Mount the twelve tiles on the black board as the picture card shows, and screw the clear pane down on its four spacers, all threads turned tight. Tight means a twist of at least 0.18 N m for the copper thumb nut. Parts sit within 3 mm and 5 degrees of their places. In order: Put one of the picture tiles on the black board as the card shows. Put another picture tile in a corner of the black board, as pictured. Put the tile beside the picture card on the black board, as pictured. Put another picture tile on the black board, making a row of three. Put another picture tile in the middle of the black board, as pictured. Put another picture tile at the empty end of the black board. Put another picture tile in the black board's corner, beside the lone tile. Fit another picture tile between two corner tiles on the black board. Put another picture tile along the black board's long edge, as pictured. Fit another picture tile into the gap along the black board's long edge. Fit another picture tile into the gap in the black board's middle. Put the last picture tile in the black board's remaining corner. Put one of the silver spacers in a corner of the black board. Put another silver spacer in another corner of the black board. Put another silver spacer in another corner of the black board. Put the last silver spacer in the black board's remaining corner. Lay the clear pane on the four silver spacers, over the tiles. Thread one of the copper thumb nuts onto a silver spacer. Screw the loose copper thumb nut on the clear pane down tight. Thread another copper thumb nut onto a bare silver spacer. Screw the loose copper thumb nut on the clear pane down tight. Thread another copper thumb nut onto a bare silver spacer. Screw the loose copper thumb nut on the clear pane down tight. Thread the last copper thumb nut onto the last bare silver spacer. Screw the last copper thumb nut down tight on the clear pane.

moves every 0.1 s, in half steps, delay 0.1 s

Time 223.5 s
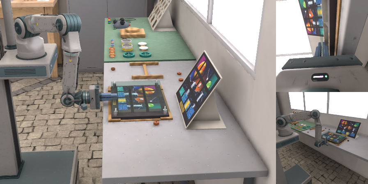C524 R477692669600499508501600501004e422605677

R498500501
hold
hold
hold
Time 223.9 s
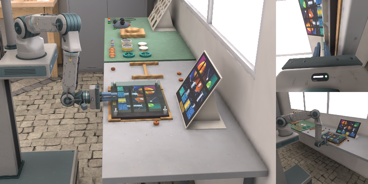C524 R477692669600499508501600501011e422605677

hold
hold
hold
R497502499
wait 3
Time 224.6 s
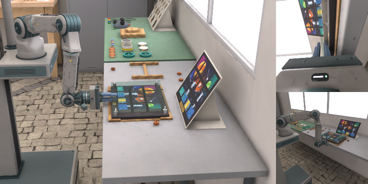C524 R477692669600499508501600501011e422605677

R496498499
R489498500
R478498497
R467500497
R458498496
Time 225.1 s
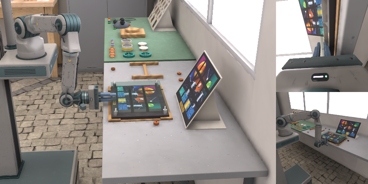C524 R475692669600499508501600501011e422605676

R454496495e476496479
R454482495e463480473
R459464497e466462482
R471442502498500501500
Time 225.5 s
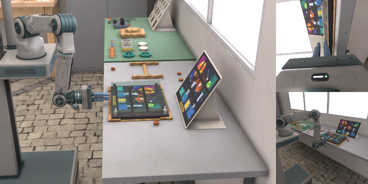C524 R467691668600499508501600501011e417604672

R487430511493502505531
R515434531479510514500
R539450556464518523500
R561474583447524536500
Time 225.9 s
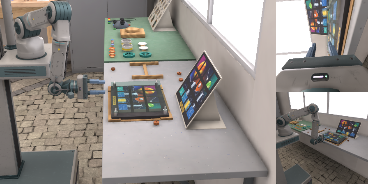C524 R464678670600504504496600495042e414588677

R569496599434524547500
R563508607427516553500e557422681
R548512608427508557500e542430693
R536512608430500560500
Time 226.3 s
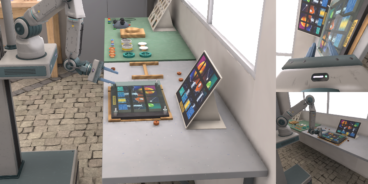C524 R478676690594531482465583456042e425570706

R526512612433492564500
R519512614440482565500
R512508614447474567500
R504506609457468564500
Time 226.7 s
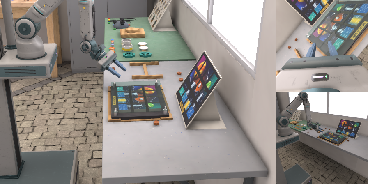C524 R484679712576556466443531424042e426559744

R498504604465464559500
R491504603474458558500
R484506607481452560500
R476508614485444560500
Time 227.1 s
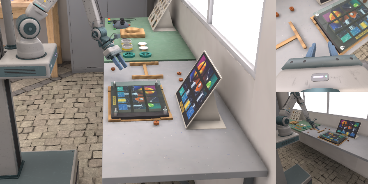C524 R483680734556575466461487409042e416556771

R468506626494438561500
R454504630501434563500
R443506628510434560500e479494514
R440516620517438555500
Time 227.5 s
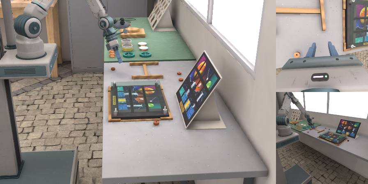C524 R476681761531593480512475404042e406558791

R446534601520448544500
R459548576518462532500
R474550541513478519500
R487542517508490510500
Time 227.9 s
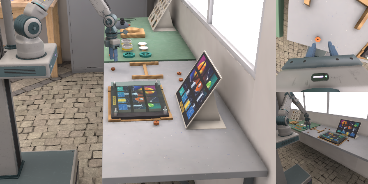C524 R466687782504600497552496415042e409559788

R494528502
R497514499
R499506496
R499502496
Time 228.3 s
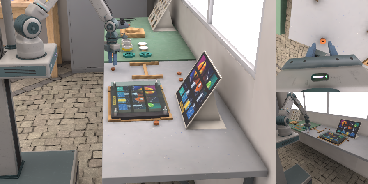C524 R464693785499600501556501417042e413562787

hold
hold
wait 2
R501500497
hold
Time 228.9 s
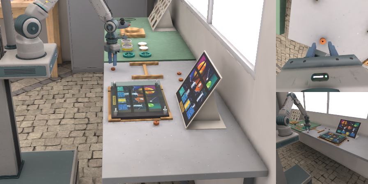C524 R464693784499600501556501417042e414562787

hold
R501508496
R502518495
R502526495
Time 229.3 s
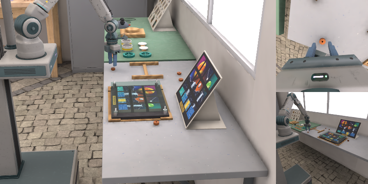C524 R464694784499600501556501417042e414562787

R503530497
R501528496
R501522496
R501514497
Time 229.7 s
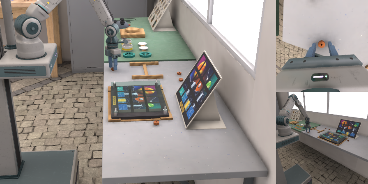C524 R465700783499600501556501417042e418566787

hold
R499502498
hold
R499500498500500500477
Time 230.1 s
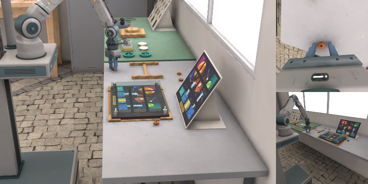C524 R465702783499600501556501417042e419567787

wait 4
R499498498500500500490
hold
hold
hold
R499482498
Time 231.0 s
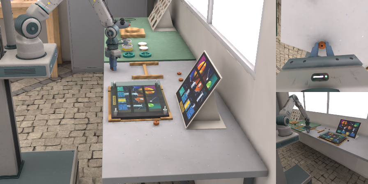C524 R465702783499600501556501417024e419567787

R499460496e474478505
R500434489500496500500
R503418478500486500500
R504416446500460500500
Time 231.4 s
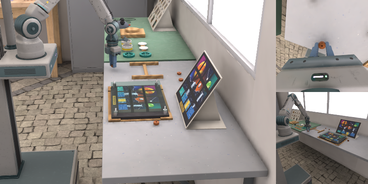C524 R465694783500600501557501418024e415563787

R505430411500434500500
R509458385500414500500
R514484370500404500500e523480403
R515494366500398500500
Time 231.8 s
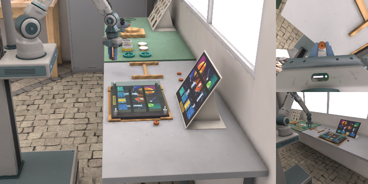C524 R466680767500600500586501448024e412552772

R513496366500396500500
R510496365500396500500
R510500365500398500500
R510500371500398500500
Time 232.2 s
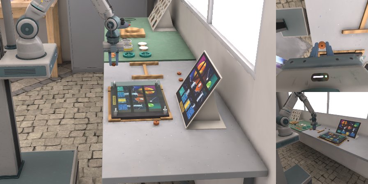C524 R469679739499600500598501519024e416550750

R509502380499400498500
R506510403499412498500
R502522427499430498500e501520413
R499528460500456500500e504522433
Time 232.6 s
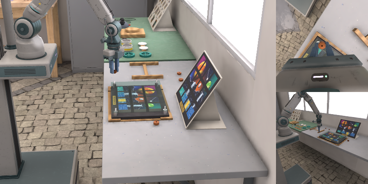C524 R471680715499600499563501578024e418553729

R498526482500478500500e507518459
R497518497e507512483
R499508503e502506489
R498502501e499502490
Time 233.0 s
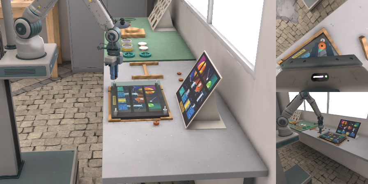C524 R472686709499600499545501589024e419556719

R497502499e499502490
hold
hold
hold
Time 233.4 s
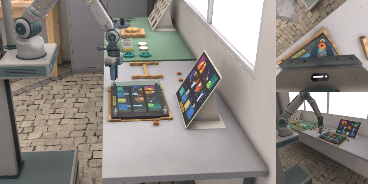C524 R471686710499600499545501589024e419557717

hold
hold
R497498499
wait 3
R498504501
R498510501
R498514501e504510488
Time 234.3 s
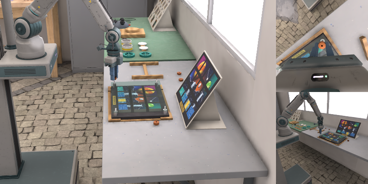C524 R471686710499600499545501589024e419557717

R498514501e503510484
R497512499
R498512501
R498508501
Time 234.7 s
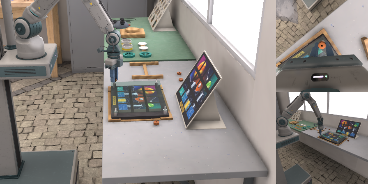C524 R471689710499600499545501589024e420559715

hold
hold
R497502499500528500500
R497502499500560500500
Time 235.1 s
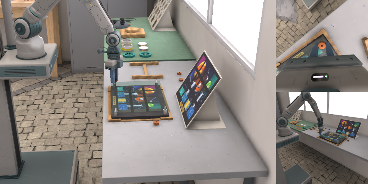C524 R471690710499600499545501589024e420559715

R497502499500588500500
R497502499500606500500
R497502499500616500500
R496502499500618500500e515500548
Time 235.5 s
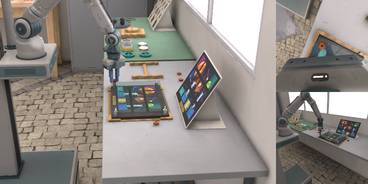C524 R471690710499600500586501551023e422559720

R496502499500618500500
R497502499500618500500
R497502499500618500500
R497502499500618500500
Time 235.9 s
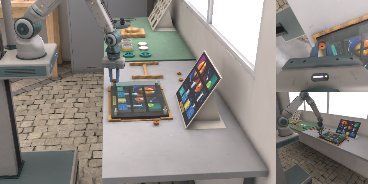C524 R471690710499600501596501471023e424559729

R496502501500618500500
R496502501500618500500e516510552
R496502501500618500500
R496500501500618500500
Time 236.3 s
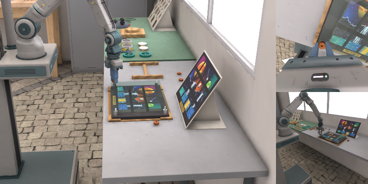C524 R471690710500600501542501409023e427560738

R496500501500618500500
R498500501500618500500
R498500501500618500500
R498500501500618500500e513524550
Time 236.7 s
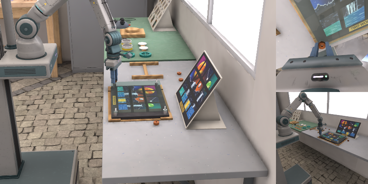C524 R471690710501600501461501408023e429563747

R496500501500618500500
R496500501500616500500
R496500501500616500500
R498500501500616500500e513532544
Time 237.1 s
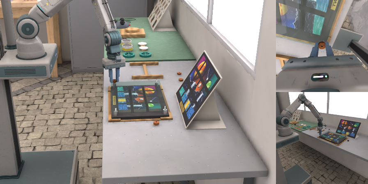C524 R471691710501600500405501468023e432568757

R498500501500618500500
R498500501500618500500
R498500501502616499500
R498502501500616500500e509534537
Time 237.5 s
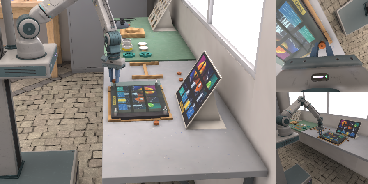C524 R471691710501600499413501550023e434573765

R498500501500616500500
R498500501500616500500
R498500501500616500500e509534531
R498500501500616500500
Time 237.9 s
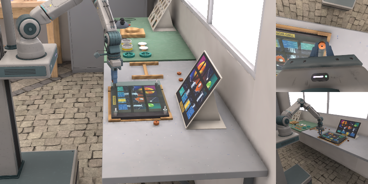C524 R471691710500600499479501598023e436580772

R497500499500616500500
R497500499500614500500e504530524
R497500499500600500500
R497500499500580500500
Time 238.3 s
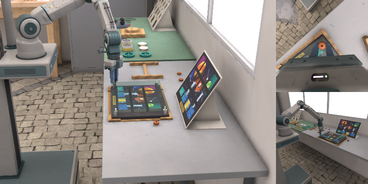C524 R471691710499600500557501582023e437586777

R497500499500546500500
hold
R497500499500502500500
hold
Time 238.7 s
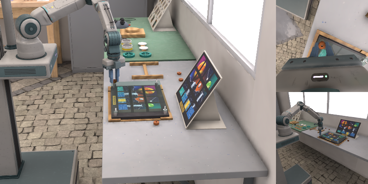C524 R471691710499600500583501555023e437588779

R497500499500496500514
R497500499500474500511
R497500499500448500500e500494494
R499498498500416500500
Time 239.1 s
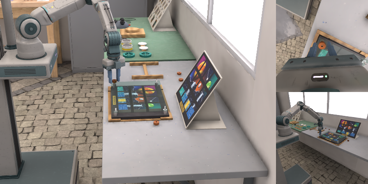C524 R471691710499600500579501561034e437588778

R500498500500392500500
R497498499500380500500e494470477
R497500499500378500500
R497500499502378499500
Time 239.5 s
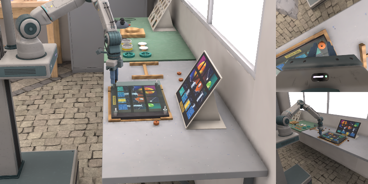C524 R471691710499600499521501598034e436583775

R498498501502378499500e494468470
R497498499500378500500
R498500501500378500500
R497498499500378500500e491468463
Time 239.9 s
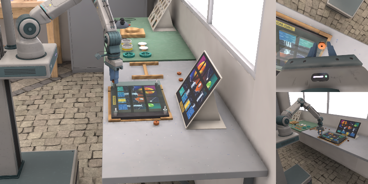C524 R471691710500600499438501578034e435577769

R499498496502378499500
R499498498502378499500
R500498500500378500500e489474462
R498498501500378500500
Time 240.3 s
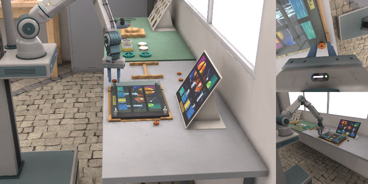C524 R471691710501600500400501502034e433570760

R496500501500378500500
R497500499500378500500
R499498498500378500500e489480457
R499498498500378500500
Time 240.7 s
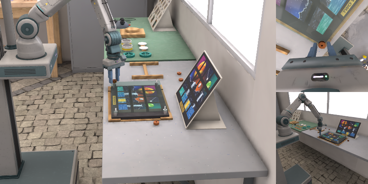C524 R471691710500600500434500424034e430565751

R497500499500378500500
R497498499500378500500
R499498498500378500500e489488457
R497498499500380500500
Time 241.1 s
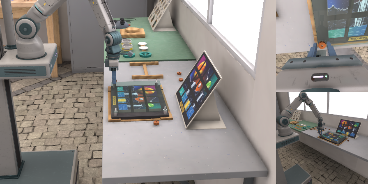C524 R471691710500600500517500401034e428561742

R497500499500380500500
R497500499501378502500
R498498501500378500500
R498498501502378499500e486496460
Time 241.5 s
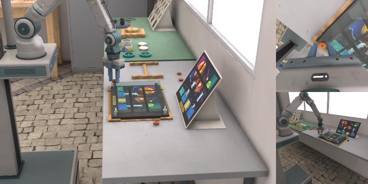C524 R471691710499600500586501450034e425559732

R497498499502378499500
R497500499500378500500
R499500498500380500500
R497500499500380500500
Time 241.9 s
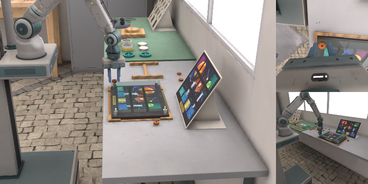C524 R471690710499600500594501535034e423559724

R497498499500382500500
R498500501500398500500e483508440
R500500500502422499484e481512434
R499500496502458499500
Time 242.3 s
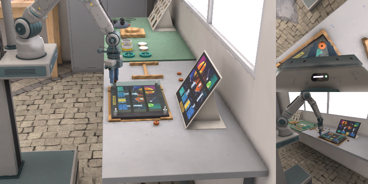C524 R471690710499600499538501592034e420560713

hold
R498498501500498500500
R498498501500500500492
hold
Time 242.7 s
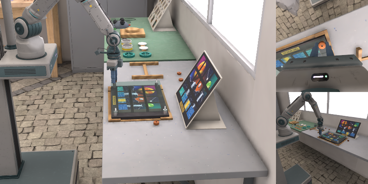C524 R471690710500600500520501598024e418561708

hold
hold
R500500500500530500500e497502492
R500500500500562500500
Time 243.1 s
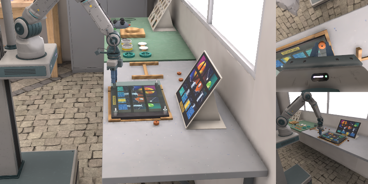C524 R471690710500600500520501598023e418561708

R500500500500592500500
R498500501500610500500
R498500501500620500500
R498500501500622500500
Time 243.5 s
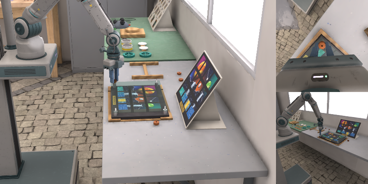C524 R471690710499600500571500570023e419560712

R498500501498622501500
R498500501500622500500
R498500501500622500500
R498500501500622500500
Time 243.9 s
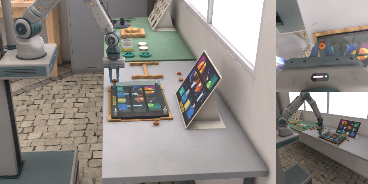C524 R471690710500600500600500490023e422559721

R498500501500620500500
R497500499500620500500
R497500499500622500500e515504550
R497500499500622500500
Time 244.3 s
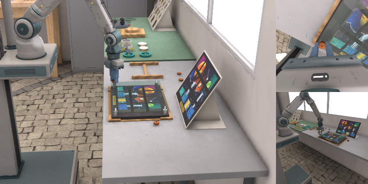C524 R471690710500600500557500418023e424559729

R498500501500620500500
R496500501500620500500
R496500501500620500500
R496500501500622500500
